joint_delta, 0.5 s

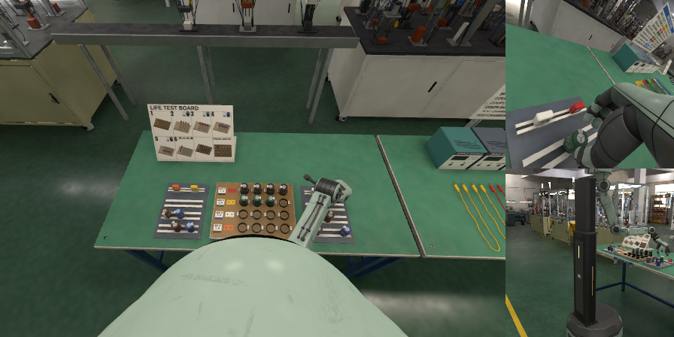R joints 32 12 82 -16 -61 28, 557 -342 93, 0 0 -100, 55 -83 0, 45, tips 19 24 149, 31 88 149, 8 88 150, -14 48 80. Torso joints 809. Base. Head 0 55. Camera 102 0 979, 57 0 -82, 0 -100 0

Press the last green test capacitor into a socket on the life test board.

R500500464494535512501t500500500i500499500m501500500r500500500 B500500500
